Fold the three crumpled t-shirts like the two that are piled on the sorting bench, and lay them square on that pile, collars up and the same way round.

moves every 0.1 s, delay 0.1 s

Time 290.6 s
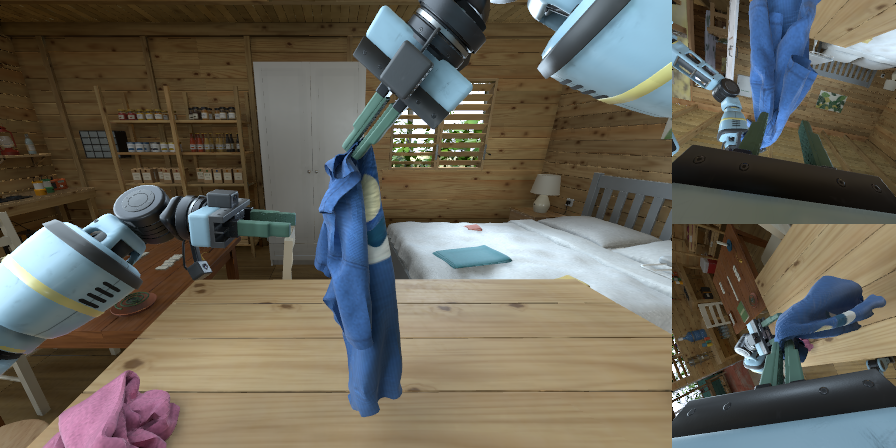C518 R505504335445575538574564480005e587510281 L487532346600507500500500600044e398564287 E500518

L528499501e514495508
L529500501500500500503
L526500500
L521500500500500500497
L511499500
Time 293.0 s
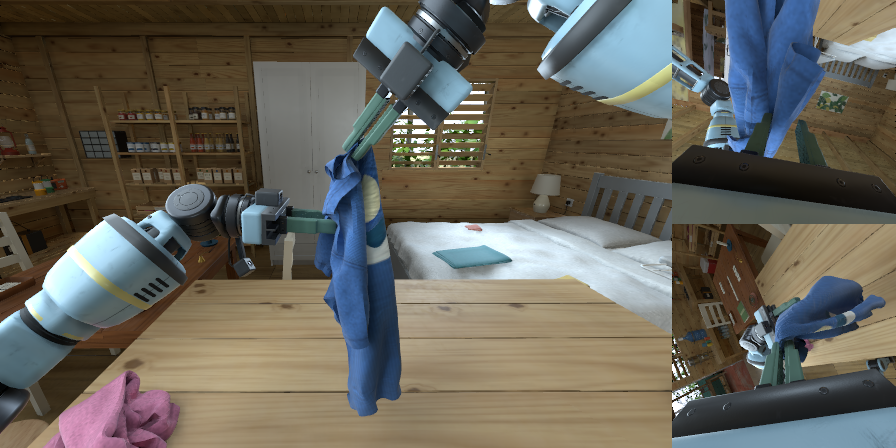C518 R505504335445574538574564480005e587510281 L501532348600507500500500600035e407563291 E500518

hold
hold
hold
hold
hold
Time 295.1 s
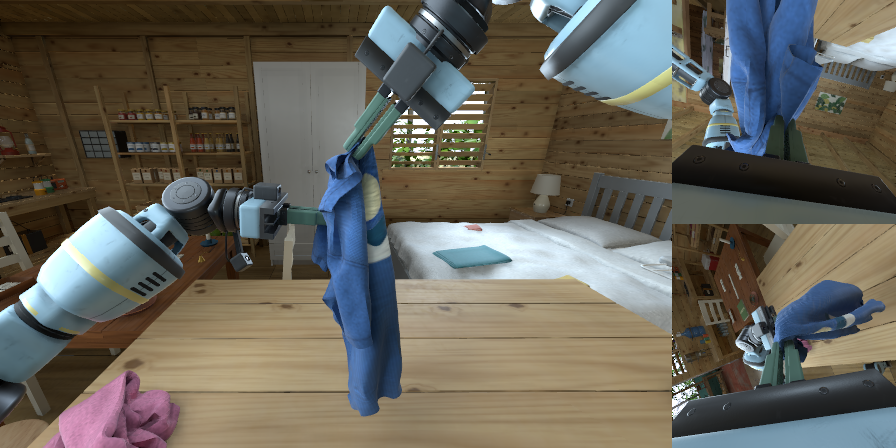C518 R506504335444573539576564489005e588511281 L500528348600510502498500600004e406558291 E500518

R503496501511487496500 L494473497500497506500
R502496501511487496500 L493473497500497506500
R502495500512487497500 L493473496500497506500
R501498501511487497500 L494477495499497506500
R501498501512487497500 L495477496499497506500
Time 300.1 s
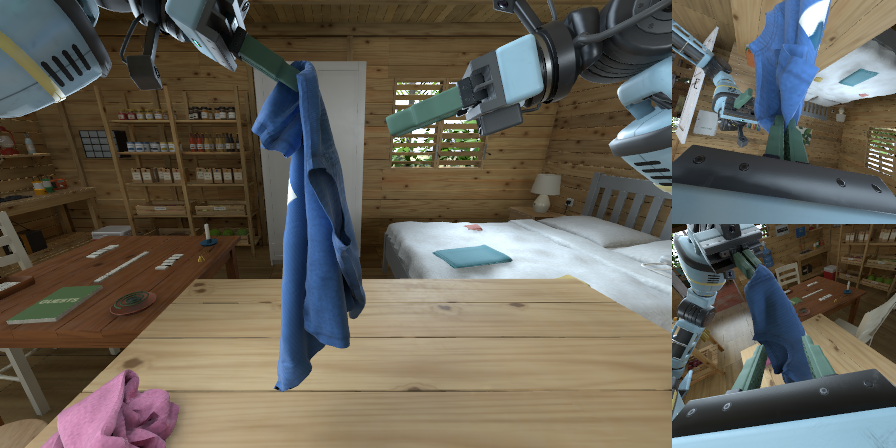C518 R521498333409531529530500595050e611540282 L490484340585550519478500598004e416511282 E500518

R525533490502492510500
R517540492501493508500
R511542493501494507500
R506540495501495505500e513534486
R503537496501496504500
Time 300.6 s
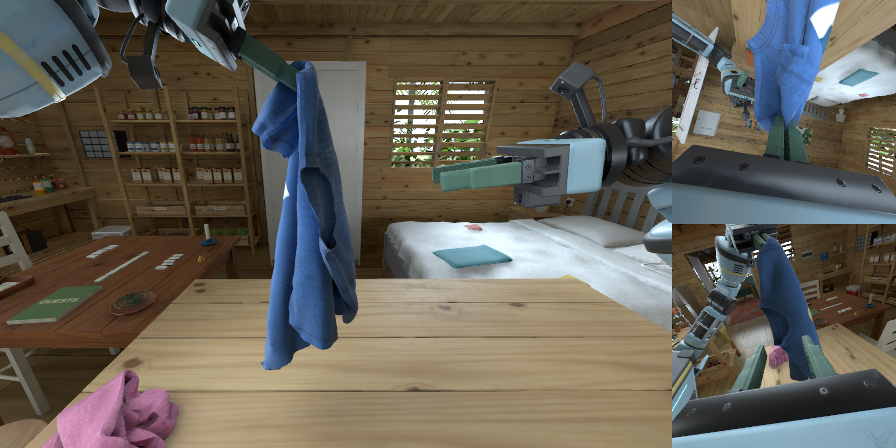C518 R532516328403515518518500598050e621562274 L490484340585550519478500598004e416511282 E500518

R501531496501496503500
R500523497501497502500
R499512498
hold
hold
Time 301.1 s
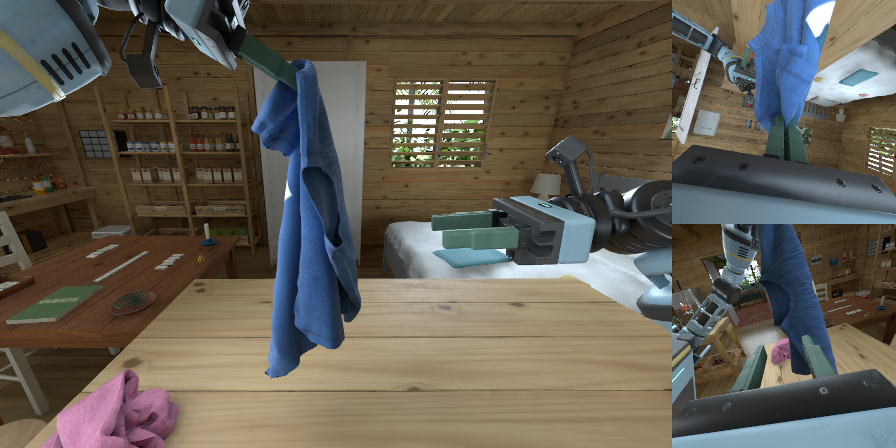C518 R532528326401511513513499599050e623570271 L490484340585550519478500598004e416511282 E500518

hold
hold
hold
hold
hold
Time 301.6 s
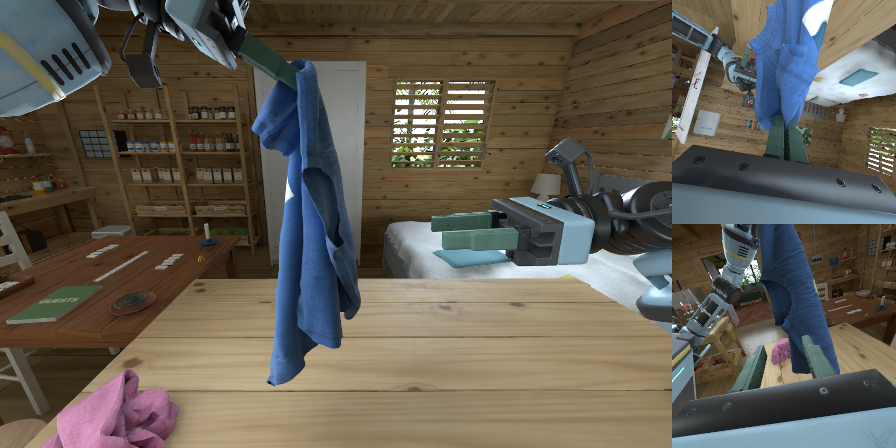C518 R532528327401511513513499599050e623570271 L490484340585550519478500598004e416511282 E500518

hold
hold
hold
hold
hold
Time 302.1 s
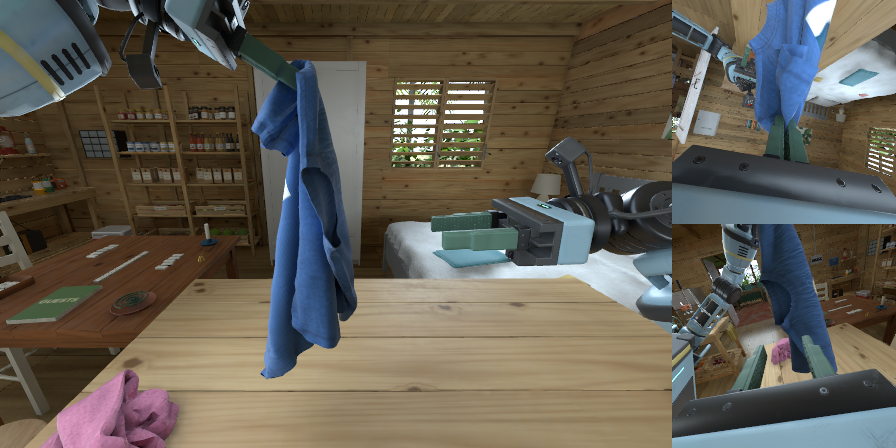C518 R532528327401511513513499599050e623570271 L490484340585550519478500598004e416511282 E500518

hold
hold
hold
hold
hold
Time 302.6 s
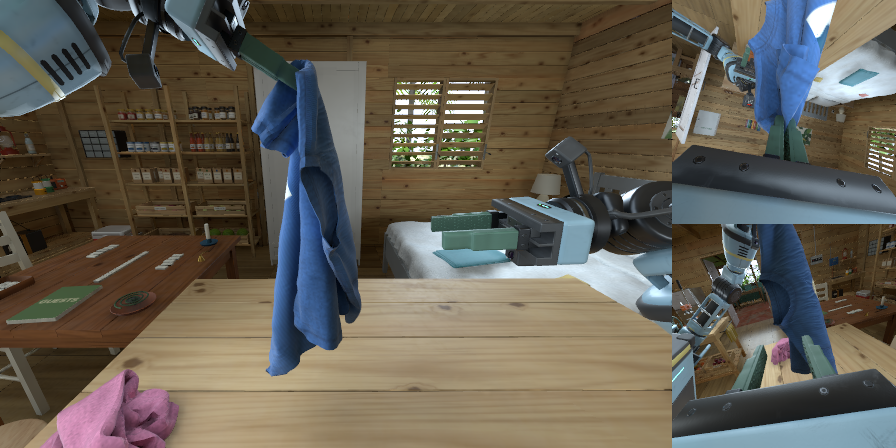C518 R532528327401511513513499599050e623570271 L490484340585550519478500598004e416511282 E500518

hold
hold
R500499500502500499500
R501499501505500498500 L501501501
R501498501509501496500 L501502502500499500500
R500497501512501494500 L502502503500498500500
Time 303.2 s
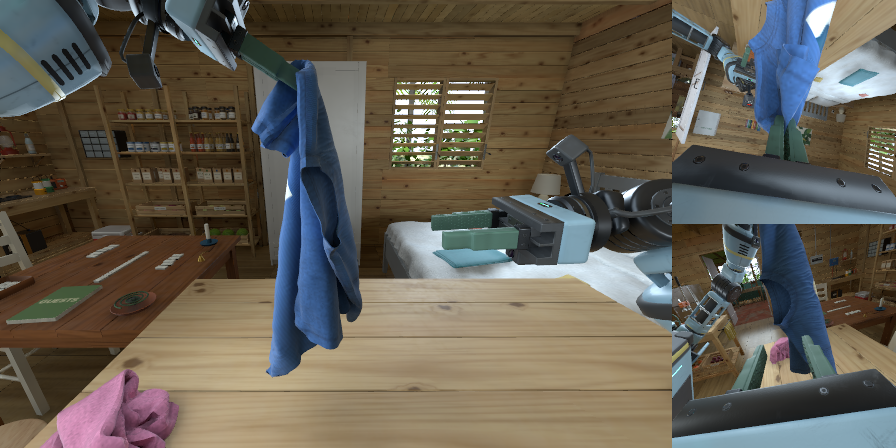C518 R532528327402512514513494599050e623569272 L490484340585550519478500598004e416511282 E500518

R500496500514501493500 L502502503500498500500
R500496500515501492500 L502503503500498500500
R500496501516501492500 L503504504500497500500
R499496502516501492500 L503503504500497500500
R499495502516501492500 L503503504500498500500
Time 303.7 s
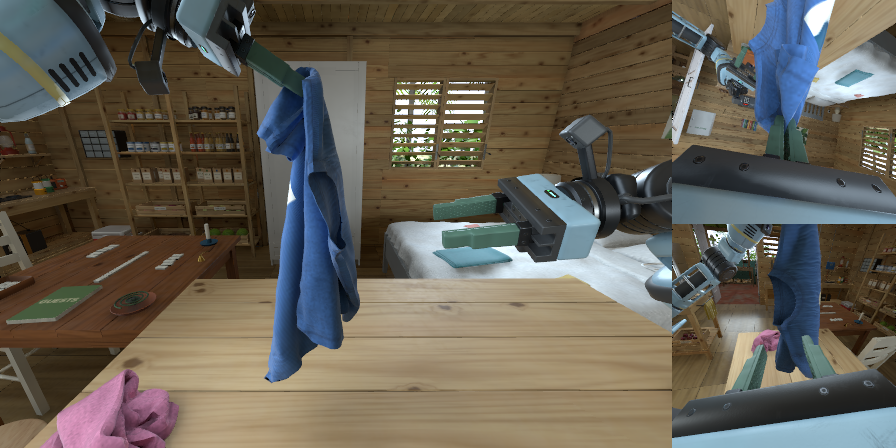C518 R532526327404521520512466593050e622565273 L491486342584550523474500597004e416512282 E500518

R500495502516501492500 L503503503500498500500
R499495502516500492500 L503504504500498500500
R499495501515500492500 L503503504500498500500
R499495501515501492500 L503504504500497500500
R499494501516501492500 L504504504
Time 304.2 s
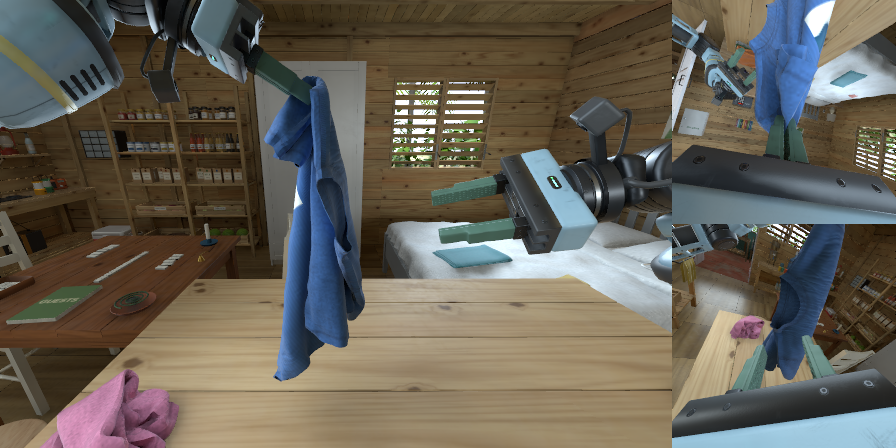C518 R532523328408528529506438579050e622561274 L493488344583550526470500596004e416512282 E500518

R499494501516501492500 L503503504500498500500
R498494501516501492500 L503503504500498500500
R498494501516501492500 L503503503500497500500
R499493501516501492500e502492498 L503504503500497499500
R499494501516501493500 L502503504
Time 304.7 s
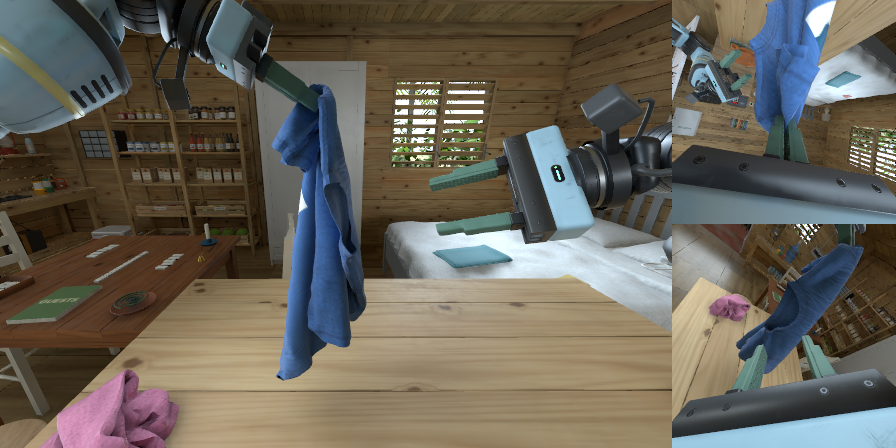C518 R531520329413531539496418557050e622558274 L495490346581550529466500594004e416513283 E500518

R499495501516501493500 L502503505500498500500
R499495502516501492500 L504504505500497500500
R499492502516501492500 L505502504500497500500
R498493502516501492500 L504502504500498500500
R498494501515501492500 L504502504500498500500
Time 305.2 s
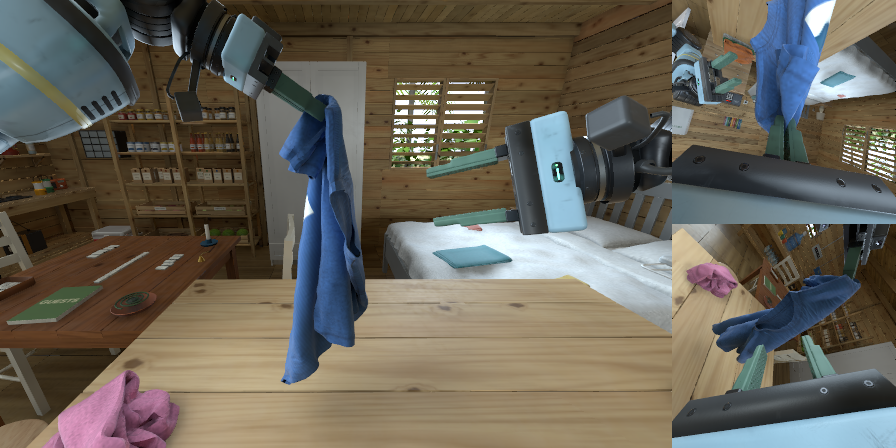C518 R530517330418530550484406530050e621556275 L497492349580550533462500593004e416514284 E500518

R498494501514500490500 L504504505500498500500
R499494501513499488500 L504504504500497500500
R498495502511499487500 L504504504500497500500
R498495502510499486500 L503503504501497500500
R497496501509498485500 L503504505500497500500
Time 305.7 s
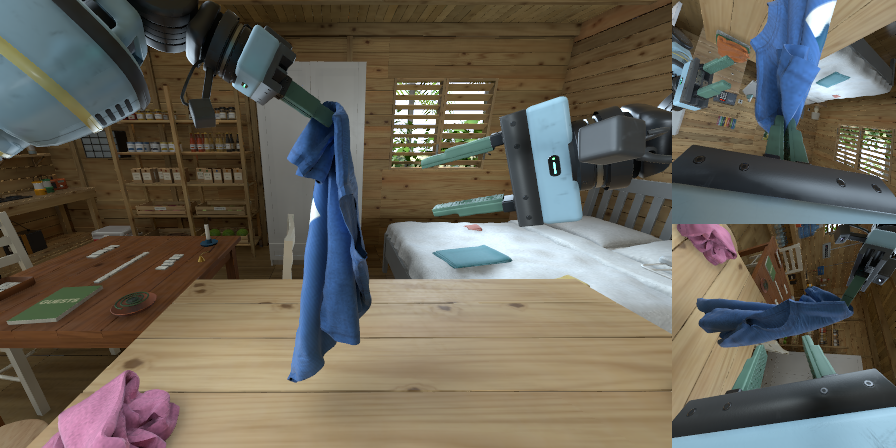C518 R529514331424533556464407507050e619550277 L499494351579550536458500591004e417514284 E500518

R496496502509498485503 L503505505500497500500
R496495503509499485500 L504504505500498500500
R496495503509499485496 L504503505500498500500
R496494503510498485500 L504503505500497500500
R496495504510498485495 L504504505500497500500
